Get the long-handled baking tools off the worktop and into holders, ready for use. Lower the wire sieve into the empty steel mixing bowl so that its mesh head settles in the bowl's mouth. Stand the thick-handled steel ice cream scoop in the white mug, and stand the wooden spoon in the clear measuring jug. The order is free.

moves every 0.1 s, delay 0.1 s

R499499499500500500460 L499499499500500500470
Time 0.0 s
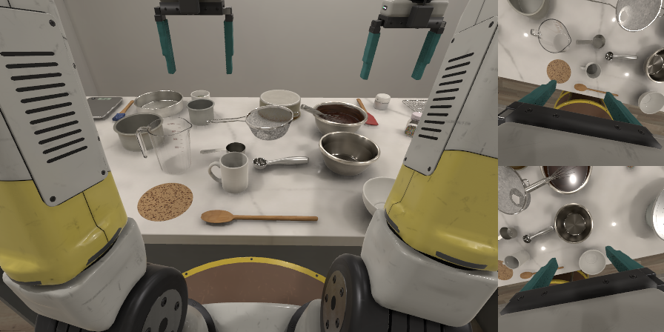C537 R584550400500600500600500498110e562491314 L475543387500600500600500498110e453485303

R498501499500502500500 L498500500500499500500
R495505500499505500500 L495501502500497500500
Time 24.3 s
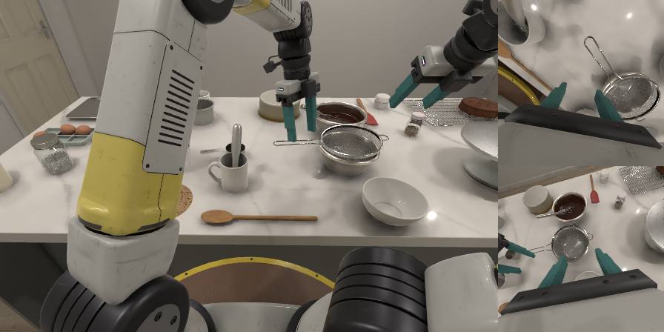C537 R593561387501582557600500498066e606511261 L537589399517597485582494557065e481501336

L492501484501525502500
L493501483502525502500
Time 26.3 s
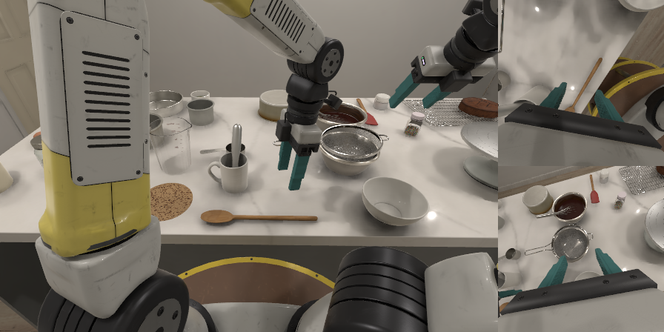C537 R593561388501582557600500499066e606511261 L524600365492600498519500402065e468490319

L495526486500512499500
L497515492500507499500
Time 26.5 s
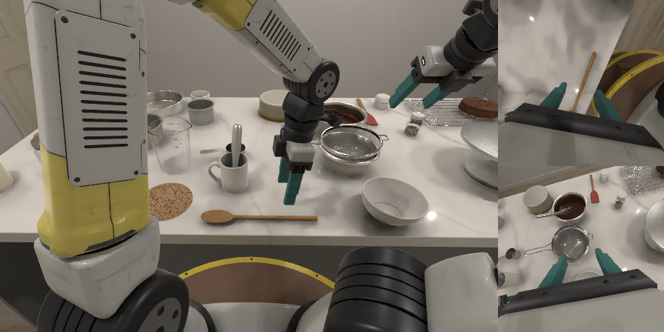C537 R593561388501582557600500499066e606511262 L522608361492600499505500400065e468490319

L498506496
hold
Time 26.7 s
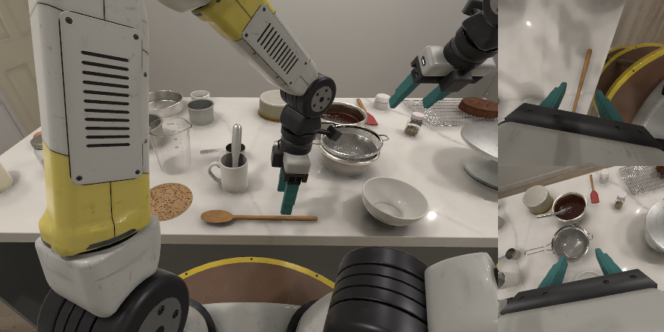C537 R593561388501582557600500498066e606511261 L522611359493600500499500400065e468490320

hold
hold
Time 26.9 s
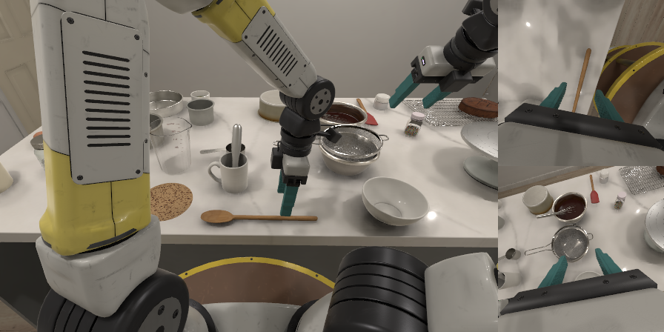C537 R593561388501582557600500498066e606511261 L522612359493600500499500400065e468490320

L499506499
L499515500
L498525500
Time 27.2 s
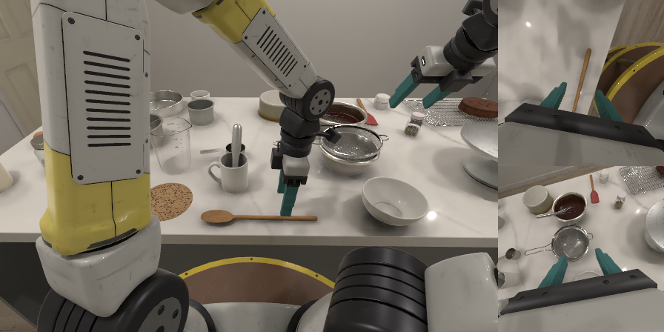C537 R593561387501582557600500498066e606511261 L522613359493600500499500400065e469490321

L498530499
L498525499501501500500
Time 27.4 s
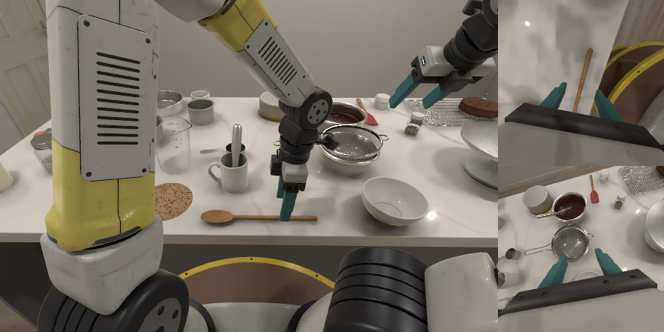C537 R593561388501582557600500498066e606511261 L522618359493600499499499400065e471492324

L498516499
L499507499
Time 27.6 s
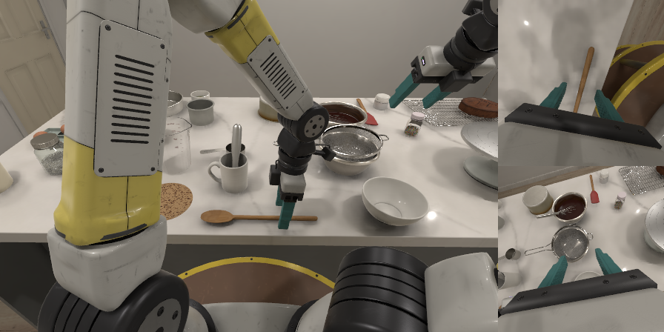C537 R593561388501582557600500498066e606511261 L521625359493600500498500400065e473494327

L499502499
hold
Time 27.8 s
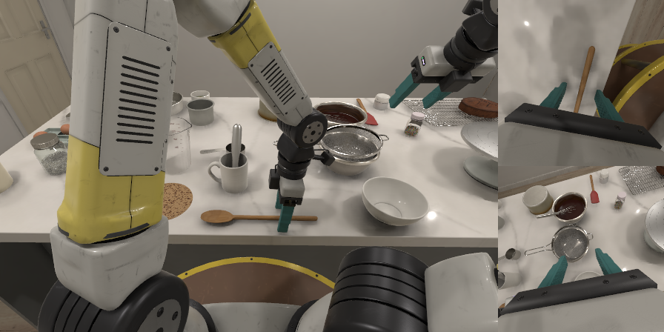C537 R593561387501582557600500498066e606511261 L521627359493600500498500400065e474494328

hold
L499499499500500500460
L499499499500500500460
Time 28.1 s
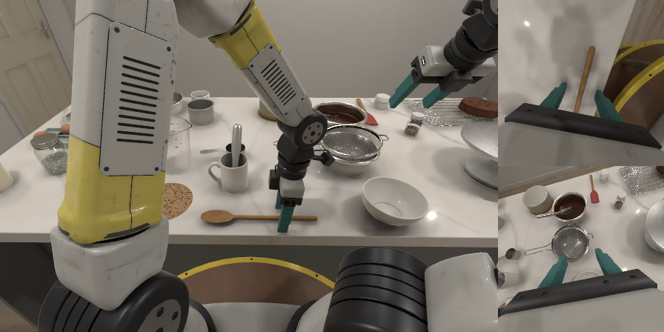C537 R593561387501582557600500498066e606511261 L521627359493600500498500400065e474494328

L499500499500500500460
L499500499500500500460
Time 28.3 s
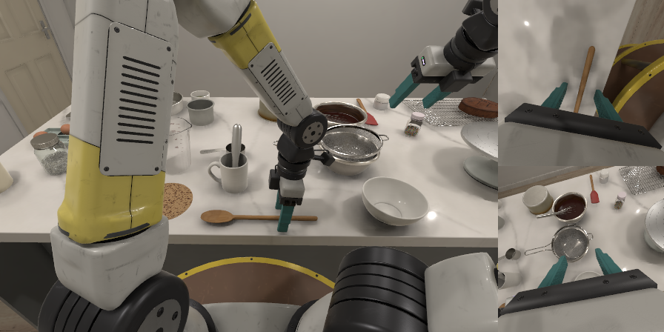C537 R593561387501582557600500498066e606511261 L521627359493600500498500400051e474494328

L499499499500500500460
hold
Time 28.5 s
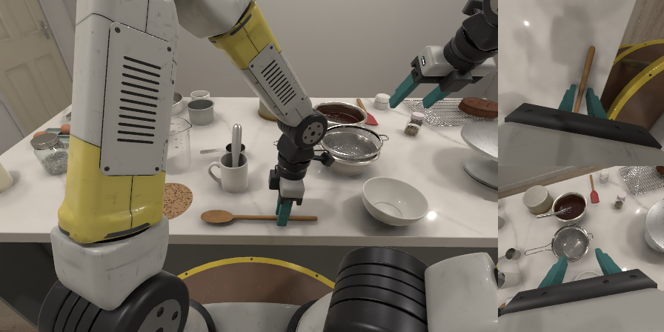C537 R593561388501582557600500498066e606511261 L521627359493600500498500400025e474495328

hold
hold
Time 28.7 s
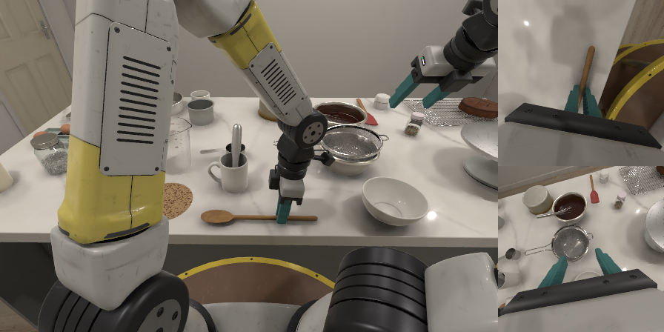C537 R593561387501582557600500498066e606511261 L521627359493600500498500400011e474495328

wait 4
L499493500500499499500
L499485502500498498500
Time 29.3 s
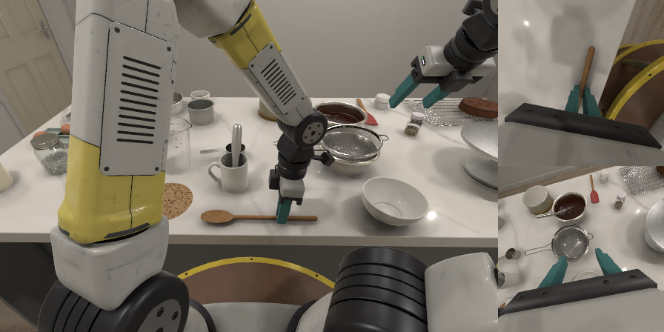C537 R593561388501582557600500498066e606511261 L521627359493600500498500400011e474495328

L499473505500497497500
L498463509500496496500
